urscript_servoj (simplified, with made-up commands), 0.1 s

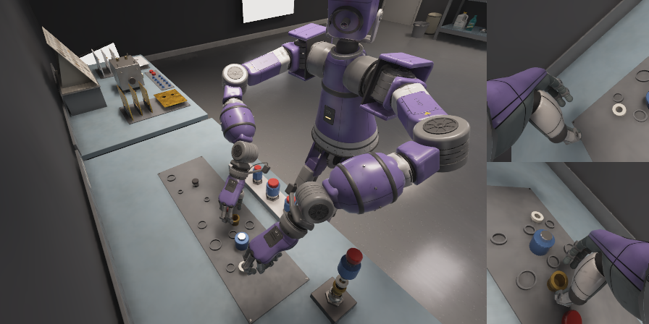R joints 96 11 -115 80 48 -42 71, 529 63 56, -1 0 -100, 91 42 -1, 49, tips 15 15 124, 24 79 126, 6 79 126, -10 40 66. L joints 112 53 -119 80 84 -34 24, 591 310 162, 0 0 -100, -98 17 0, 50, tips 15 -14 125, 24 -79 126, 6 -79 126, -10 -40 66. Torso joints 518. Base. Camera 814 573 789, -41 -64 -65, -83 55 -2
right: servoj([1.6692, 0.1898, -2.0148, 1.3886, 0.8455, -0.7382, 1.2369])
right: rq_move(124)
right: set_thumb([0.015, 0.015, 0.124])
right: set_index([0.024, 0.079, 0.126])
right: set_middle([0.006, 0.079, 0.126])
right: set_ring([-0.010, 0.040, 0.066])
left: servoj([1.9467, 0.9271, -2.0796, 1.4043, 1.4613, -0.5974, 0.4263])
left: rq_move(122)
left: set_thumb([0.015, -0.014, 0.125])
left: set_index([0.024, -0.079, 0.126])
left: set_middle([0.006, -0.079, 0.126])
left: set_ring([-0.010, -0.040, 0.066])
set_torso([0.518])
set_base([0.000, 0.000, 0.0000])

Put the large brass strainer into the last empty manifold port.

right: servoj([1.6259, 0.1760, -2.0172, 1.3484, 0.8124, -0.7197, 1.2421])
right: rq_move(154)
right: set_thumb([0.015, 0.021, 0.124])
right: set_index([0.024, 0.073, 0.126])
right: set_middle([0.006, 0.073, 0.126])
right: set_ring([-0.010, 0.040, 0.065])
left: rq_move(123)
left: set_index([0.024, -0.079, 0.125])
left: set_ring([-0.010, -0.041, 0.065])
